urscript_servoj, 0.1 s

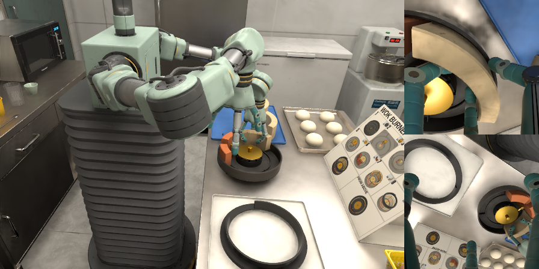R joints 109 54 -90 124 -112 118 121, 389 -243 280, 0 0 -100, 0 100 0, 142, tips 0 -82 147, 71 41 147, -71 41 147. L joints 76 22 -86 97 -141 113 119, 488 74 73, 0 5 -100, 14 99 5, 47, tips 0 34 147, 25 -17 146, -26 -17 146. Torso joints 376. Base. Camera 334 -914 688, -5 85 -53, 100 7 3
servoj([1.9103, 0.9374, -1.5792, 2.1600, -1.9541, 2.0662, 2.1138]) # right
rq_move(0) # right
set_thumb([0.000, -0.082, 0.147]) # right
set_index([0.071, 0.041, 0.147]) # right
set_middle([-0.071, 0.041, 0.147]) # right
servoj([1.3278, 0.3780, -1.5043, 1.6891, -2.4679, 1.9774, 2.0849]) # left
rq_move(170) # left
set_thumb([0.000, 0.034, 0.147]) # left
set_index([0.025, -0.017, 0.146]) # left
set_middle([-0.026, -0.017, 0.146]) # left
set_torso([0.376])
set_base([0.000, 0.000, 0.0000])

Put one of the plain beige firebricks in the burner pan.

servoj([1.3808, 0.3778, -1.4927, 1.7076, -2.4371, 2.0206, 2.0743]) # left
rq_move(147) # left
set_thumb([0.000, 0.038, 0.147]) # left
set_index([0.033, -0.019, 0.147]) # left
set_middle([-0.033, -0.019, 0.147]) # left
set_base([0.000, 0.000, 0.0003])
